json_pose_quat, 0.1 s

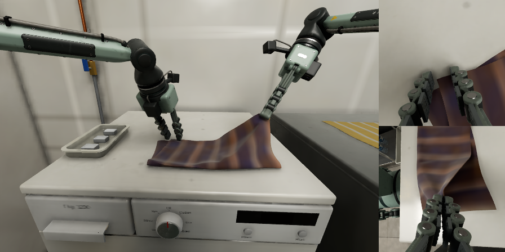R 577 -171 108, -29 50 -82, 86 -24 -45, 2. L 625 77 23, 45 -17 -88, -27 -96 4, 27. Camera 160 4 223, 94 4 -35, 5 -100 0
{"right": {"position": [0.577, -0.171, 0.108], "rotation": [0.300, -0.787, -0.538, -0.023], "gripper": 0.002}, "left": {"position": [0.625, 0.077, 0.023], "rotation": [0.055, 0.960, -0.126, 0.243], "gripper": 0.027}}

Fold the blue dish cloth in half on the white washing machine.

{"right": {"position": [0.578, -0.171, 0.107], "rotation": [0.301, -0.788, -0.537, -0.022], "gripper": 0.000}, "left": {"position": [0.625, 0.077, 0.014], "rotation": [0.051, 0.962, -0.127, 0.238], "gripper": 0.020}}
